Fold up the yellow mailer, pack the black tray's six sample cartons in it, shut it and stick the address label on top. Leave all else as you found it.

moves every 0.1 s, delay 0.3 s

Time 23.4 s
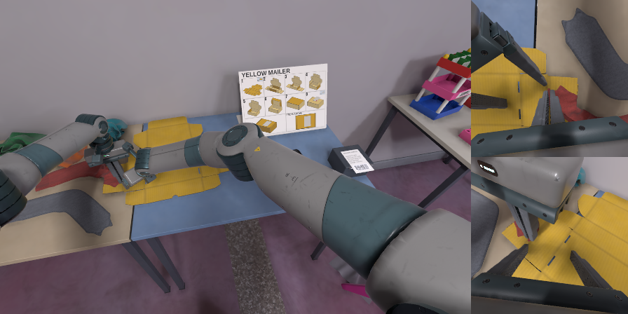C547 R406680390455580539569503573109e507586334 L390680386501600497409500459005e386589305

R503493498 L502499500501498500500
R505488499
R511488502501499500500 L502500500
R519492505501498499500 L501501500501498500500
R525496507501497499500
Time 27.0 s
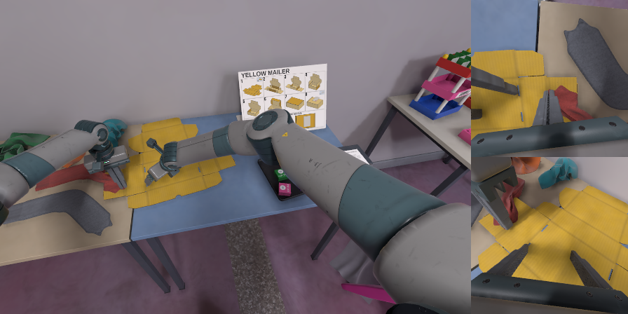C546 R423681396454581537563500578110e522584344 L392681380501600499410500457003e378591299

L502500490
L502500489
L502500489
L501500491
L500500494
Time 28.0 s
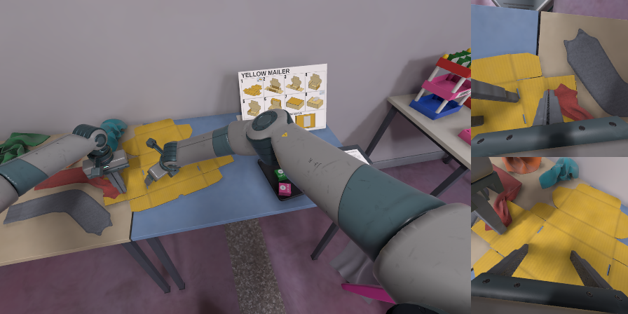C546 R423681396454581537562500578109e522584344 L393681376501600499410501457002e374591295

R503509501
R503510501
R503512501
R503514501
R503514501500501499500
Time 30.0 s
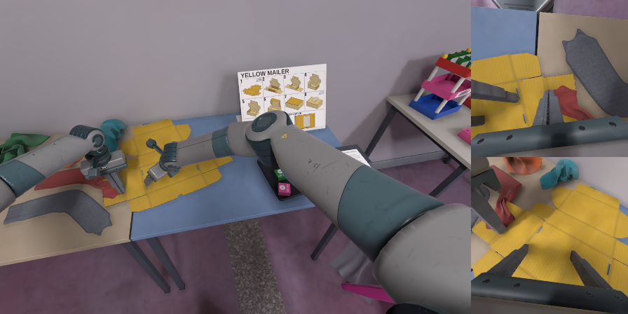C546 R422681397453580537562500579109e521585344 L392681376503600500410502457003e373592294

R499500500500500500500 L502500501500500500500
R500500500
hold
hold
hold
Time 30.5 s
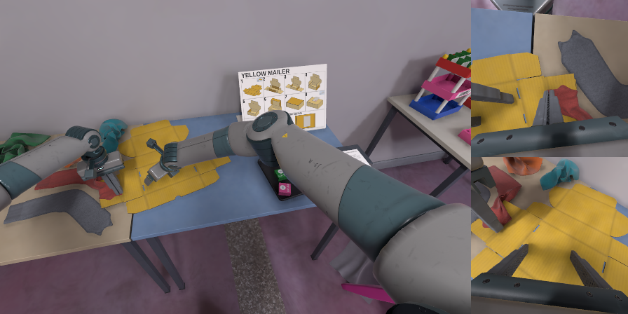C546 R422681397452580537562500579110e523584344 L391681375503600500410503457002e373592293

hold
hold
hold
hold
R502500498500501500500 L503500500501501500500
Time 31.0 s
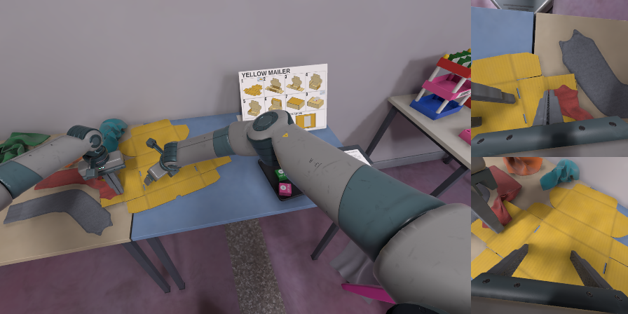C546 R422681396453580537562500579110e523584343 L391681374502600499410502457002e373591293

R503500498500502500500 L503500501501503500500
R506501498500504500500 L503500503500504499500
R508501497500506500500 L503500504500506499500
R509501497500507500500 L503499506500507500500
R510500496500508500500 L504499506500508500500
R510500496499507500500 L505499507500507500500
R510500496499507500500 L505499506501507500500
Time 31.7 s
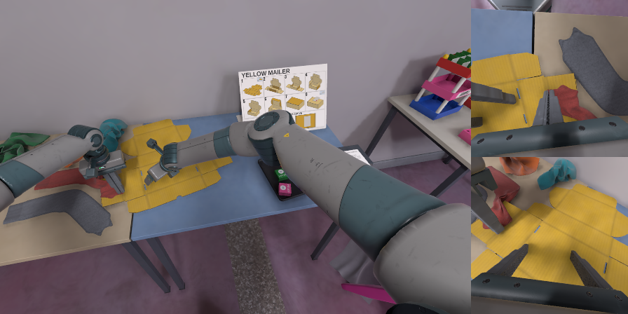C546 R423681396454580539565500576110e524584344 L392681375503600499408502461003e374591294

R508500497499505499500 L504499505501506500500
R506500498500504500500 L503499503
L502499502500502500500
R502500499500501500500
hold
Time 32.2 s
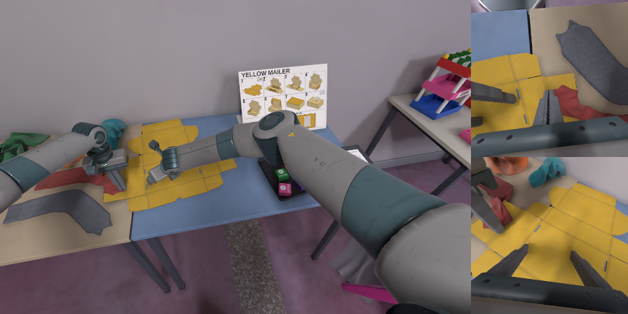C546 R427681395459580544573500569110e526585344 L393681378503600499404502471003e377591297

hold
hold
R502492496500500500474e499493502
R501484492
R496479483502501502500
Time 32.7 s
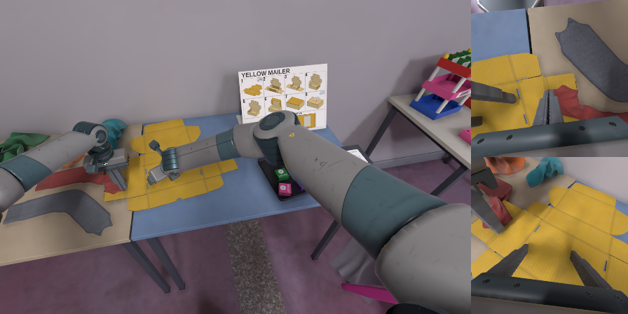C546 R427681395459580544574500568110e526585344 L393681379503600499404502472003e377591297

R489481473504502503500
R483487463505503505500
R478491458506504505500e490514492
R475494455507504506500e484519488
R473495456508504506500e479521485
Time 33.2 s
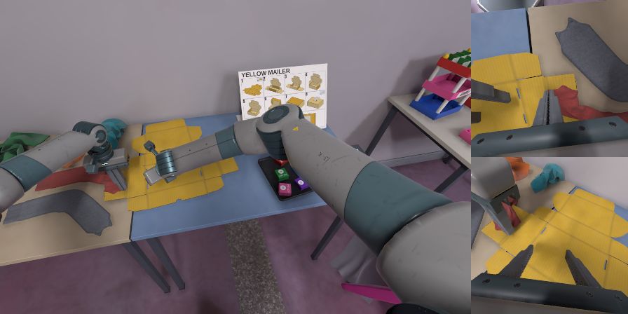C547 R425675388458578547575500566084e528582345 L393681379503600499404502472003e377591297

R469498460507506506500e471524479
R464499468506508505500e461522474
R458501478505510504500e450521466
R456503489504511503500e446518461
R464504500503509502500
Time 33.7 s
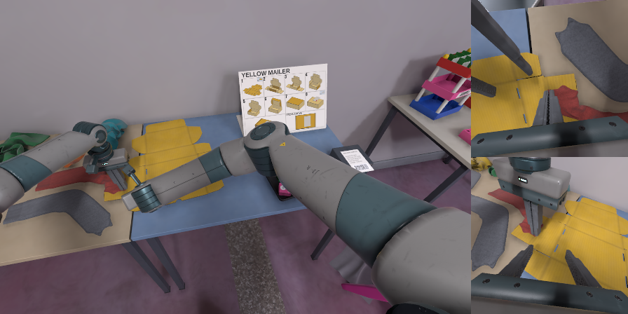C546 R413674370456569557579500561084e521590340 L393681379503600499404502472003e377591297

R475505509502506501500
R485505517
R490505522
R494505521
R496504518
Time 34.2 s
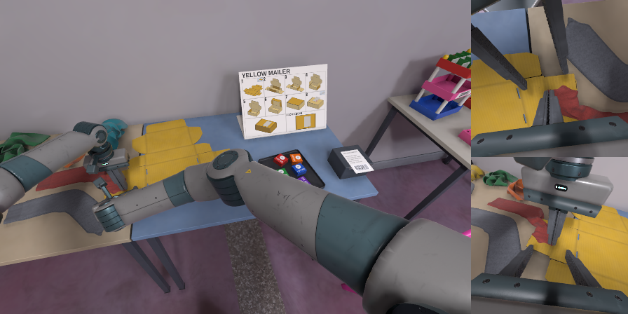C546 R396676369462565566587500550084e500597325 L394681379503600499404503472003e378591297

R497501511
hold
hold
hold
R501499500499495499500
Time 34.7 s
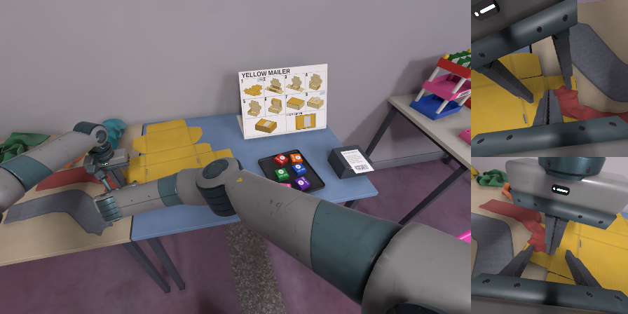C546 R394678376462565566587500550084e496599321 L394681379503600499404502472003e378591297

R501500501498491499500
R501502502498491499500
R501505502498493499500
R500507500
R500508500e494503494
R501508499e493503493
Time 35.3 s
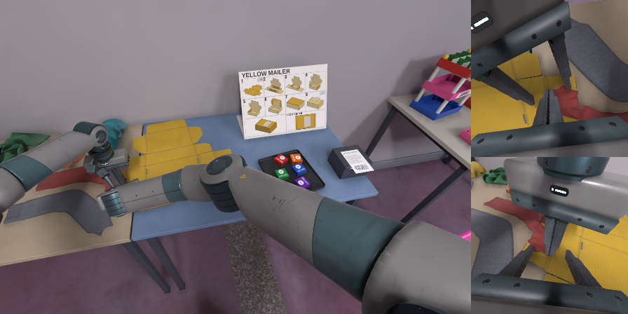C546 R393679377457566561582500557084e499598323 L394681379503600499404502472003e378591297

R501507499
R502508498
hold
hold
hold
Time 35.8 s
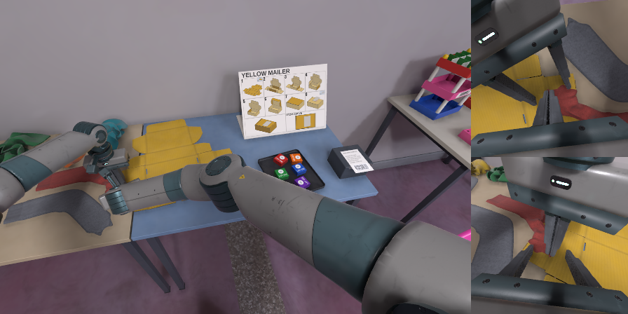C546 R392681378456566560581500559084e497598323 L393681379503600499404502472002e377591298

hold
R503507499
L501498499
L501497499
L501496500
L501494500
L501493500
L501492500
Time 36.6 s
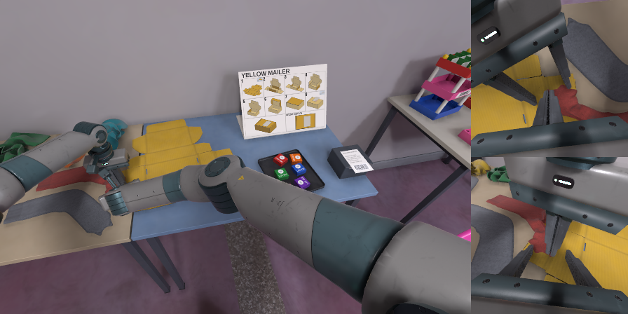C546 R392680378456566561581500559084e497598323 L393681379503600499404502472002e377591298

L501491500
L502490500
L501490500
L501490500
L501490500
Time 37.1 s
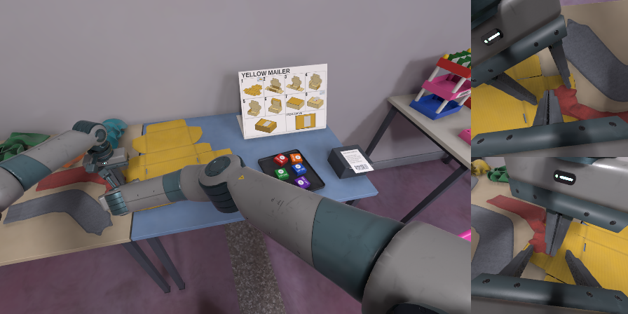C546 R392680378456566561581499559084e498598323 L394680379503600499404502472002e377591297

L502489500
L502489500
L501489500
L501489500
L501485500
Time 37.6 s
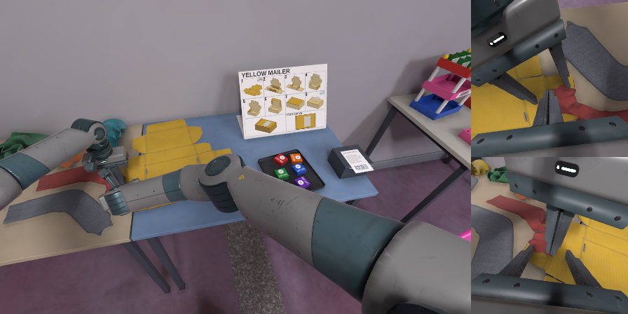C546 R392680378456565561581499559084e498598323 L394678379503600499404502472002e377590297

L501485500
L500494499
L500504498
R501500500500500500500 L500499500
hold
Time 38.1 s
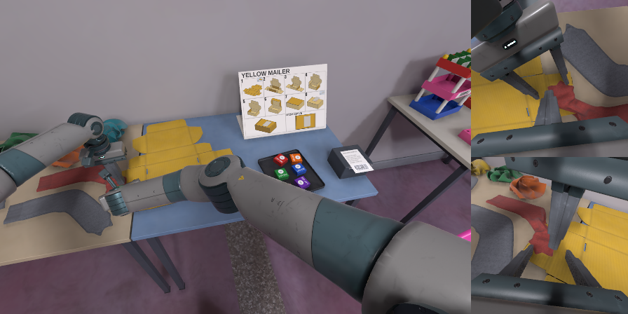C546 R392681378456566561581500559084e497598323 L394673379503600500404503472000e375588297

R501500500
hold
hold
R506496493
R510491488499500500516
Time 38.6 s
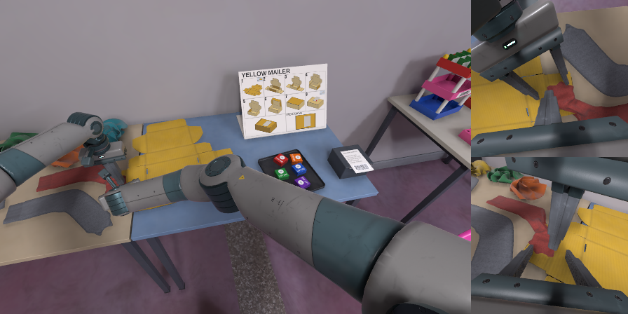C546 R392680378455565561581499559084e498598323 L394673379503600499404503472000e375588297

R516488487498496498500
R521488490496492496510 L502499499
R529490497493485494500e533476533
R533494504490481492500e535470533 L501499499500500500540
R532499516490480492500e527468527 L500501500500498500540
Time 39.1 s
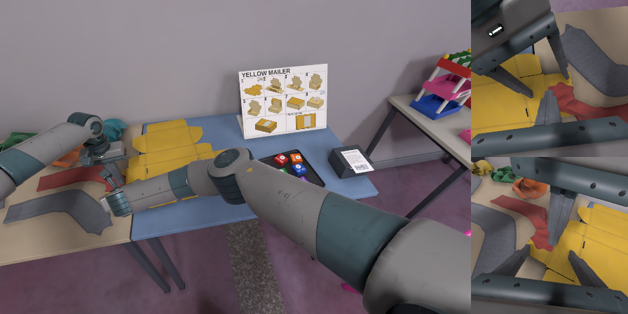C546 R397677374454568558578499562110e505595329 L394673379503600499404503472000e375588297

R526503524492482492500 L498503501500495501536
R519505527494485494500 L496507503500491502500
R513505523495488495500 L494509504500489502500
R509507515497493497500 L494509504500489501500
R505509507 L496506503501492501500
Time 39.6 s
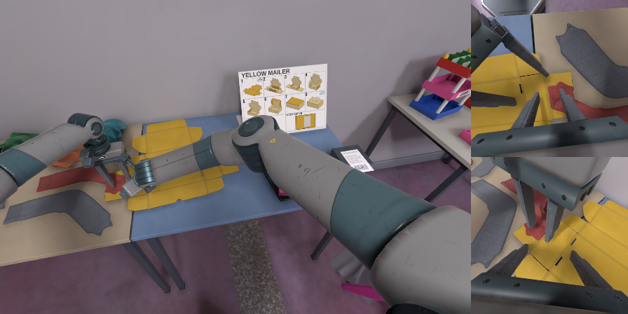C547 R408678381450579536558500581110e515584340 L393675380502600499406502467052e376588297

R503510500 L498503501501495501500
R503509499
R502505498
hold
hold
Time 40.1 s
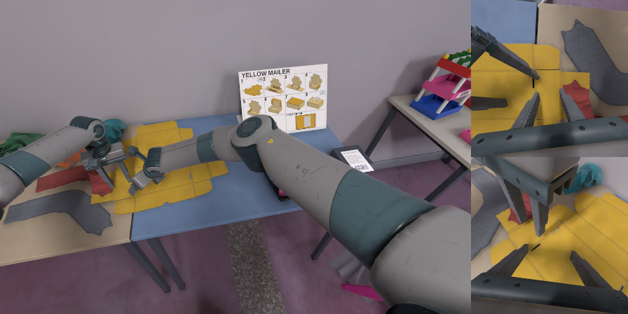C546 R410682385450581531553500585110e514585339 L391678381501600500410501456052e378590298

hold
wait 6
R505505498 L503497500
R508505499 L505496501
R515505501 L507494501
R522506503 L507493501
